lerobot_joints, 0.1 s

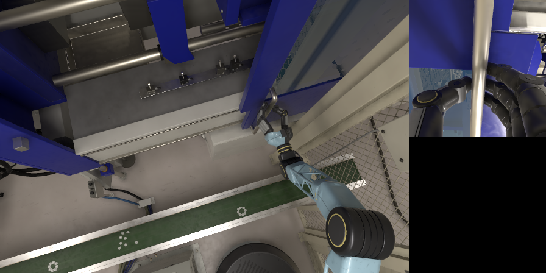R joints 72 63 7 95 -26 -67 -86, 528 -817 1100, 71 -70 0, 70 71 0, 12, tips 0 -19 175, 30 16 178, 0 16 178, -30 16 178. Torso joints 680. Camera 564 -317 2203, 13 -22 -97, -88 -47 -1
{"j1.pos": 71.6, "j2.pos": 63.2, "j3.pos": 6.8, "j4.pos": 94.7, "j5.pos": -26.0, "j6.pos": -67.5, "j7.pos": -86.1, "grip.pos": 8, "thumb_x.pos": 0.0, "thumb_y.pos": -19.1, "thumb_z.pos": 175.3, "index_x.pos": 30.3, "index_y.pos": 16.2, "index_z.pos": 177.7, "middle_x.pos": 0.0, "middle_y.pos": 16.2, "middle_z.pos": 177.7, "ring_x.pos": -30.3, "ring_y.pos": 16.2, "ring_z.pos": 177.7, "t1.pos": 680.1}

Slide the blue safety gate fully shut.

{"j1.pos": 71.6, "j2.pos": 63.2, "j3.pos": 6.8, "j4.pos": 94.7, "j5.pos": -26.0, "j6.pos": -67.5, "j7.pos": -86.1, "grip.pos": 3, "thumb_x.pos": 0.0, "thumb_y.pos": -15.1, "thumb_z.pos": 175.3, "index_x.pos": 30.3, "index_y.pos": 12.2, "index_z.pos": 177.7, "middle_x.pos": 0.0, "middle_y.pos": 12.2, "middle_z.pos": 177.7, "ring_x.pos": -30.3, "ring_y.pos": 12.2, "ring_z.pos": 177.7, "t1.pos": 680.1}
